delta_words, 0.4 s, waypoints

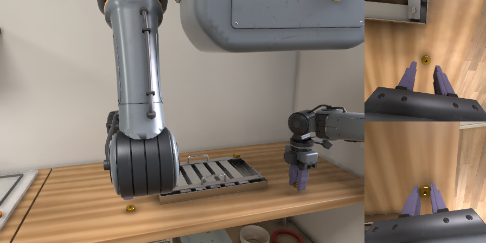R 365 429 783, 0 100 0, 31 0 -95, 26. L -168 392 700, 0 100 0, 13 0 -99, 40. Base. Camera 458, -1 26 97, 100 3 0

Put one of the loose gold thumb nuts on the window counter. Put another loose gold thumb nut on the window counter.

R right 0 close 11 L left 2 down 53 near 1 tipaway 0 open 1 B500500500
